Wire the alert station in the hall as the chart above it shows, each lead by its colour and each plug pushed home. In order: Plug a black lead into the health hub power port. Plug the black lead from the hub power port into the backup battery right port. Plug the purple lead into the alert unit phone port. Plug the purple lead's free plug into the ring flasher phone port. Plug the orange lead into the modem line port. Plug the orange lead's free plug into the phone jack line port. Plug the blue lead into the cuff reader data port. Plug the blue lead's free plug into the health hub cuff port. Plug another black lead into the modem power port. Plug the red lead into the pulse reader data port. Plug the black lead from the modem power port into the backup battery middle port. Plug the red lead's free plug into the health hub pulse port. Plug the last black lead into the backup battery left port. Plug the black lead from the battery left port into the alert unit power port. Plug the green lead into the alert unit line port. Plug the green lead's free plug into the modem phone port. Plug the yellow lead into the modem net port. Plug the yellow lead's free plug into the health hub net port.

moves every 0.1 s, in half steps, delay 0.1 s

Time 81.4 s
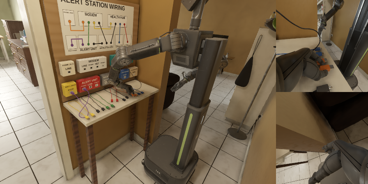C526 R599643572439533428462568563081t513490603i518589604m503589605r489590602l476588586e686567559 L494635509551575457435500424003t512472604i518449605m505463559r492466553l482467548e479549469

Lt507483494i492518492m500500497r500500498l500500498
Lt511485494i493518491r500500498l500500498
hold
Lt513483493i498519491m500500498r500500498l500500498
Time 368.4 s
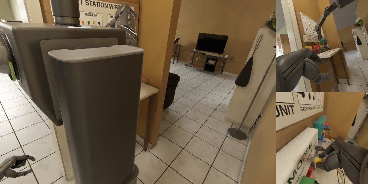C526 R431582509462582544577501564004t511528605i513550606m505538553r491536547l482535542e480495464 L397639344558563551502562421017t512481604i513440606m506463562r492466555l482467550e389573260

hold
R499502503
R504502498
R504500498
R501498497
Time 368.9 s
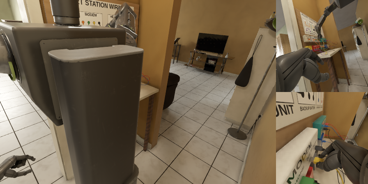C526 R431582509463582544577501564004t512528605i513550606m505538553r491536547l482535542e480495464 L397639344558563551502562421017t512481604i513440606m506463562r492466555l482467550e389573260

R500498500
R496498502
R494498505
R493498508
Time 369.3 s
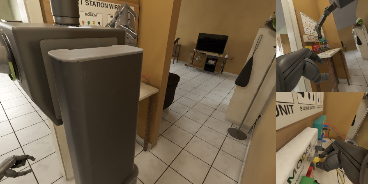C526 R431582509463582544577501564004t512528605i513550606m505538553r491536547l482535542e480495464 L397639344558563551502562421017t512481604i513440606m506463562r492466555l482467550e389573260

R493500508
hold
hold
R499502503
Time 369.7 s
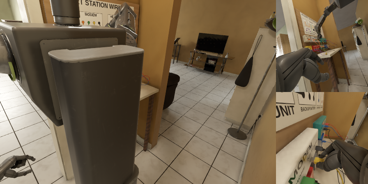C526 R430581509463582544577501564004t511528605i513550606m505538553r491536547l482535542e480495464 L397639344558563551502562421017t512481604i513440606m506463562r492466555l482467550e389573260

R502500499t506521492i504478491
R505500496t506520493i504479492
R507500492i503480492
R513500490t504519493
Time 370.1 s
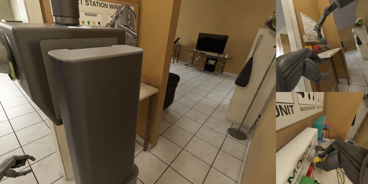C526 R431582509462582544577501564004t513527605i513550607m505538553r491536547l482535542e480494464 L397639345559563551502562421017t512481604i513440606m506463562r492466555l482467550e389573260

R516498486t502519493
R515498484t503518494i493479491
R514498487t508517494i491481491
R509500491t512516494
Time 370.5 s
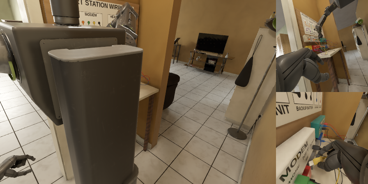C526 R433582506462581544577501564001t508530604i521548607m505538553r491536547l482535542e482494464 L397639345558563551502562421017t512481604i513440606m506463562r492466555l482467550e389573260

Ri498481492
Ri500482493
Rt503520493i502484494
Rt498519494
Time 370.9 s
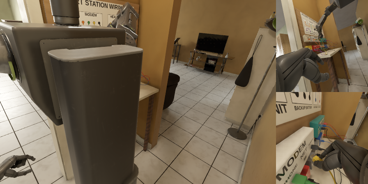C526 R434582506462581544577501564004t520527605i513549606m505538552r491536547l482535542e483494464 L397639345559563551502562421017t512481604i513440606m506463562r492466555l482467550e389573260

Rt496517495
Rt495516495i503484494
Rt495515495i503485494
R500498500i503485495
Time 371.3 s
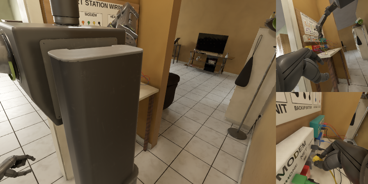C526 R434582506462582544577501564004t518527605i513550607m505538553r491536547l482535542e483494464 L397639345559563551502562421017t512481604i513440606m506463562r492466555l482467550e389573260

hold
R500498500t499514496
hold
hold
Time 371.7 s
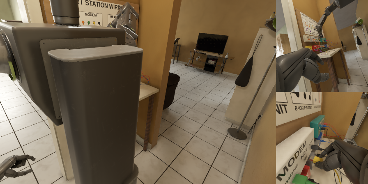C526 R433582506462582544577501564004t514527605i514551607m505538552r491536547l482535542e483494464 L397639345559563551502562421017t512481604i513440606m506463562r492466555l482467550e389573260

R499500503505494496500
R496500506509486491500t501516495i501484494
R494502507510482489500i501483494
R494502507509482487500
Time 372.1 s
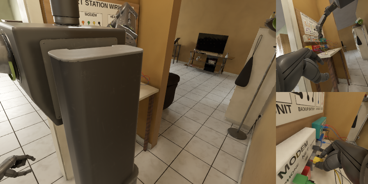C526 R433582507463581545573496568005t513527605i513550607m505538552r491536547l482535542e482494464 L397639345559563551502562421017t512481604i513440606m506463562r492466555l482467550e389573260

R496500506507488490500
R497498504
R498498501
hold
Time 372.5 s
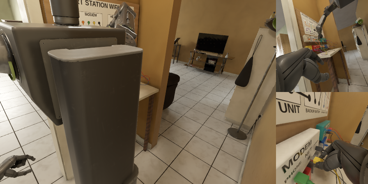C526 R432582508464582545568490572005t513527605i513550607m505538552r491536547l482535542e480494464 L397639345559563551502562421017t512481604i513440606m506463562r492466555l482467550e389573260

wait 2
R499496498
R496494500
R494494501
R493496503
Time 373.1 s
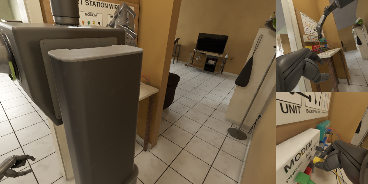C526 R431582508464582545568490572005t513527605i513550607m505538552r491536547l482535542e479494464 L397639345559563551502562421017t512481604i513440606m506463562r492466555l482467550e389573260

R493498503501504502500t500516495
R493498503501506502500
R495500503
R496500502500502500500
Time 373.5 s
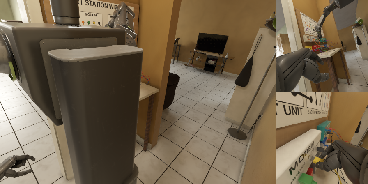C526 R430581509464581546570490571005t512527605i513550607m505538552r491536547l482535542e478494464 L397639345558563551502562421017t512481604i513440606m506463562r492466555l482467550e389573260

hold
hold
R492500506500504500500t502518494i504480492
R486500509501506502500t503524491i505475489
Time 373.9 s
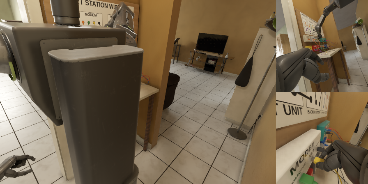C526 R430582509465581546571490570004t512527605i513550607m505538552r491536547l482535542e477494464 L397639344558563551502562421017t512481604i513440606m506463562r492466555l482467550e389573260

R481500511501508502500t504525490i505474488
R481500511501506502500
R481500511502506499500
R483500510
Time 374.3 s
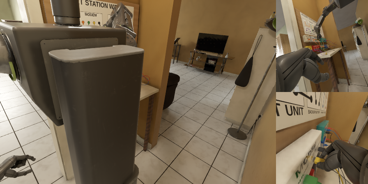C526 R428582510467581548574491567003t509529605i513551607m505538552r491536547l482535542e474495464 L398639344558563551502562421017t512481604i513440606m506463562r492466555l482467550e389573260

Rt507522492
hold
Rt510521492
hold
hold
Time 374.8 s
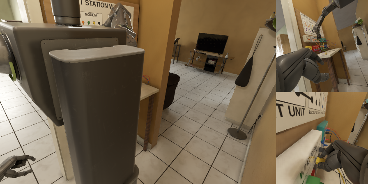C526 R428581511468581549575490565003t507530604i513552607m505538553r491536547l482535542e472495464 L398639344558563551502562421017t512481604i513440606m506463562r492466555l482467550e389573260

R488502508500500500500
R486502509498502501500
R486498509t511521492
R486496507
R486498507500500500500
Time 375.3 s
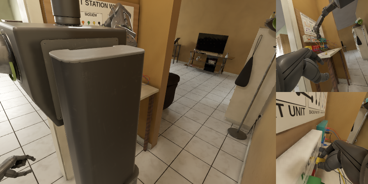C526 R427581511469582549576491564003t508530604i513552607m505538553r491536547l482535542e472495464 L398639344558563551502562421017t512481604i513440606m506463562r492466555l482467550e389573260

R486500504
R486502502
R488504503
R489506505
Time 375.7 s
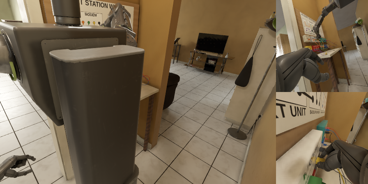C526 R427581511470582549577491564003t510530604i513552607m505538553r491536547l482535542e471495464 L398639344558563551502562421017t512481604i513440606m506463562r492466555l482467550e389573260

R490506507
R493502508
R495500509
hold
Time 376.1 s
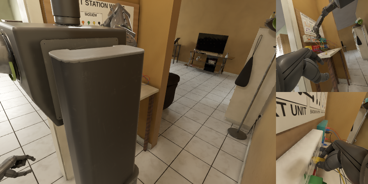C526 R427582511469582549577491564003t510530604i513552607m505538553r491536547l482535542e471496464 L398639344558563551502562421017t512481604i513440606m506463562r492466555l482467550e389573260

R494498507
R491498504
R490500502
hold
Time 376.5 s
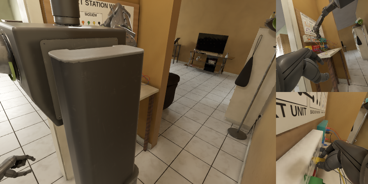C526 R427581511469582548576491564003t510530604i513552607m505538553r491536547l482535542e472495464 L397639344558563551502562421017t512481604i513440606m506463562r492466555l482467550e389573260

hold
hold
R496500500t505511497i502485496
R498500496t500499500i500499500
Ri500501500
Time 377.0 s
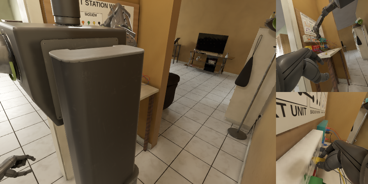C526 R427581511469582549576491564003t510530604i513553607m505538553r491536547l482535542e472495464 L398639344558563551502562421017t512481604i513440606m506463562r492466555l482467550e389573260

R501500497t500498500i500501499
R502498495t500498500i500500499
R506492493t500497500i500501499
R508486489t501492500i500505499m500498503r500500502l500499503
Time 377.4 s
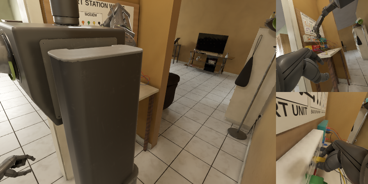C526 R426582511469582549576491564007t510528604i512556607m505538552r491536547l482535542e472495464 L397639345559563551502562421017t512481604i513440606m506463562r492466555l482467550e389573260

R510480484t502491500i500506498m500499503r500499503
R513472481i500504499m500500505r501498504l500498505
R516468477t502497500i500501500m500500505r500499505l500499502
R519460474i500498500m500500505r500500503
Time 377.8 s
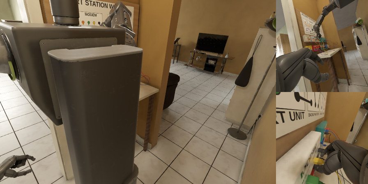C526 R428579509469582549576491564017t511520604i512562605m505537556r491534550l481534546e474493463 L397639345559563551502562421017t512481604i513440606m506463562r492466555l482467550e389573260

R525456468m500500504r500501503l501500501
R543454455492496502500m500500503r500500502
R564458448480490505500
R584482448460480510500l500500501
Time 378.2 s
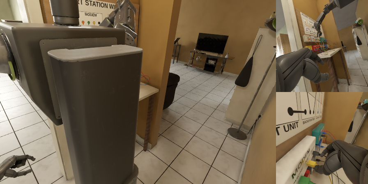C526 R432571503468582547576492565017t512519604i512560605m505537561r492534554l482533548e482487461 L397639345559563551502562421017t512481604i513440606m506463562r492466555l482467550e389573260

R592510452446474512500l500500501
R587536455442472512500r500500501l500500502
R574550456448474511500e620538464
R556554460458478509500
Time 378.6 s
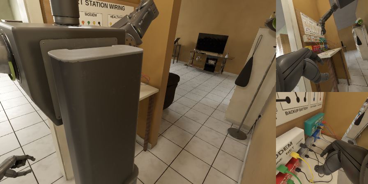C526 R448571494459589518566516574017t512519604i512560605m505537562r492534555l482533549e512489455 L397639344559563551502562421017t512481604i513440606m506463562r492466555l482467550e389573260

R541550465469484505500
R524532476483492501500
hold
R505502496497500499500
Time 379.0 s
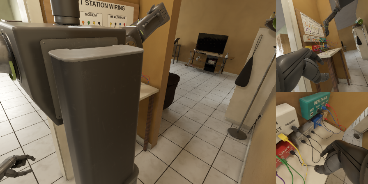C526 R456580487454589493556535575017t512519604i512560605m505537562r492534556l482533550e523492451 L397639345558563551502562421017t512481604i513440606m506463562r492466555l482467550e389573260

hold
hold
B500499500
B500492500
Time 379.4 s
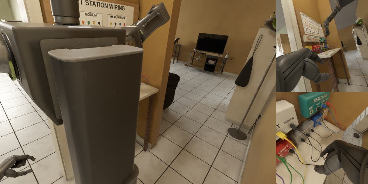C526 R457580486454589492556535575017t512519604i512560605m505537562r492534556l482533550e523492451 L397639345558563551502562421017t512481604i513440606m506463562r492466555l482467550e389573260

B500479500
B499465500
B499455500
B499449499
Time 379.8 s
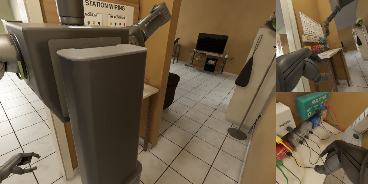C526 R461580491455589493556535575017t512519604i512560605m505537562r492534556l482533550e529492457 L402640350559563551502562422017t512481604i513440606m506463562r492466555l482467550e394573266

B499448499
B499452500
B500460500
B500472500
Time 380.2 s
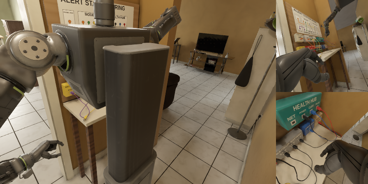C526 R478581509454589492556536575017t512519604i512560605m505537562r492534556l482533550e544492473 L419639367558563551502561421017t512481604i513440606m506463562r492466555l482467550e409573282

B500487500
hold
hold
hold
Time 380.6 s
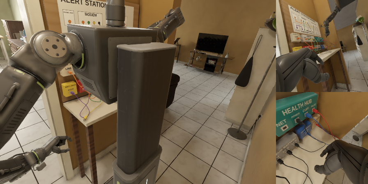C526 R483580515454589492556536575017t512519604i512560605m505537562r492534556l482533550e549492479 L423639373559563551502561421017t512481604i513440606m506463562r492466555l482467550e414573288

hold
hold
hold
hold
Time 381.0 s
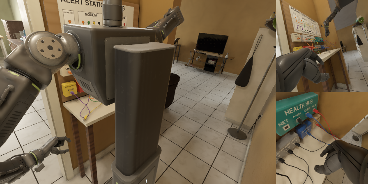C526 R483580514454589492556535575017t512519604i512560605m505537562r492534556l482533550e549492478 L423639372559563551502562421017t512481604i513440606m506463562r492466555l482467550e414573288

hold
R484508479490498516500
R465522459477494531500
R446534432467488547500
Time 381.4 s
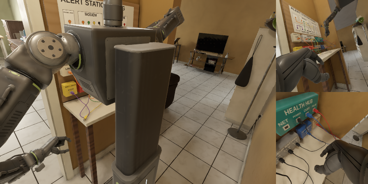C526 R482581513452588491555538574017t512519604i512560605m505537562r492534556l482533550e549493478 L423639372559563551502562421017t512481604i513440606m506463562r492466555l482467550e414573288

R436540411461482554500
R438548392462480551500
R448560385465478543500
R470586395471478533500
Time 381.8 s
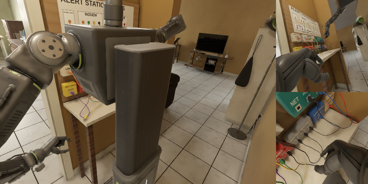C526 R471587498432565468533567566017t512519604i512560605m505537562r492534556l482533550e554503479 L423639372559563551502562421017t512481604i513440606m506463562r492466555l482467550e414573288

R484608408479478525500
R464602409490474531500
R434580403502466543500
R410546397515458555500
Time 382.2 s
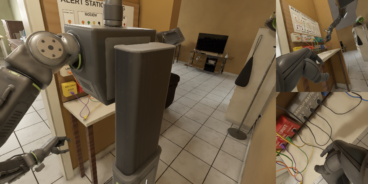C526 R465604479427546449509580559017t512519604i512560605m505537562r492534556l482533550e556523482 L423639372559563551502562421017t512481604i513440606m506463562r492466555l482467550e414573288

R403522397525454559500
R407506400533450562500
R417500404537448560500
R428496408542446556500
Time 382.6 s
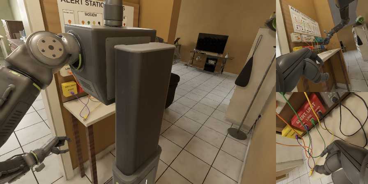C526 R449610460431527433465568564017t512519604i512560605m505537562r492534556l482533550e555550478 L423639372559563551502562421017t512481604i513440606m506463562r492466555l482467550e414573288

R434498412545444549500
R440512415548442541500
R447530421551440533500
R455552433551438525500
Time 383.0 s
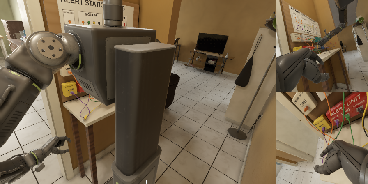C526 R437610443449527418426533558017t512519604i512560605m505537562r492534556l482533550e542560481 L423639372559563551502562421017t512481604i513440606m506463562r492466555l482467550e414573288

R466566445551438518500
R479568465548440513500
R492562482543444511500
R502550499537454507500
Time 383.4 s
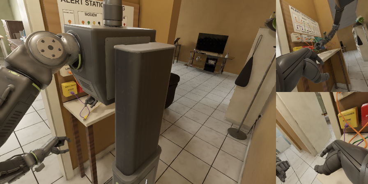C526 R431621431476547415405507531017t512519604i512560605m505537562r492534556l482533550e518558490 L423639372559563551502562421017t512481604i513440606m506463562r492466555l482467550e414573288

R508540507529464504500
R508524507518478500500
hold
hold
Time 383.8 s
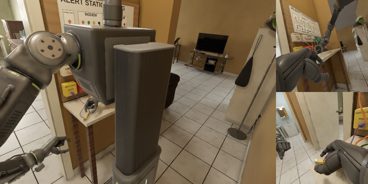C526 R432630432493561421400499508017t512519604i512560605m505537562r492534556l482533550e503553493 L423639372559563551502562421017t512481604i513440606m506463562r492466555l482467550e414573288

hold
R478516486504502500500
R455530475508504498500
R459536477
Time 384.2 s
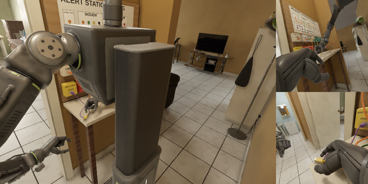C526 R431631432494563422400500507017t512519604i512560605m505537562r492534556l482533550e501553492 L423639372559563551502562421017t512481604i513440606m506463562r492466555l482467550e414573288

R478532490504502500500
R496524500
R503516501t500503500i500497500
R504510498t500505500i500495500
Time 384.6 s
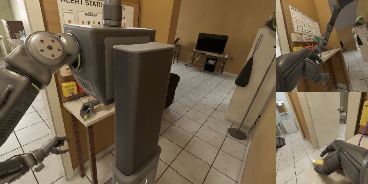C526 R425637429494565424400500508017t512519604i512560605m505537562r492534556l482533550e497559489 L423639372559563551502562421017t512481604i513440606m506463562r492466555l482467550e414573288

Rt500505500i500495500
R501502497t500505500i500495500
Rt500504500i500495500
R501500497t500504500i501495500
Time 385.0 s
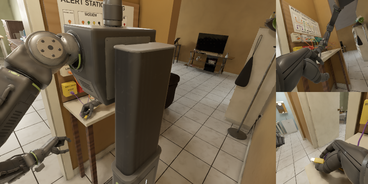C526 R425639429494565425400500508009t513524605i513555605m505537562r492534556l482533550e497560488 L423639372559563551502562421017t512481604i513440606m506463562r492466555l482467550e414573288

R503500496t500504500i501495500
R503498496t500505500i501495500
R501494497t500505499i500495499
R501484497t501512496i502488496m500500498r500500498l500500498
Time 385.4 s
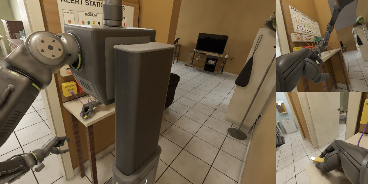C526 R425639429494565425400500508004t513527605i513551606m505537562r492534556l482533550e497561488 L423639372559563551502562421017t512481604i513440606m506463562r492466555l482467550e414573288

R502474499t502518494i503482493m500500497l501500498
R503462501i503482493r500500497
R502458504m500500497l501500498
R501468502t501517494r500500498
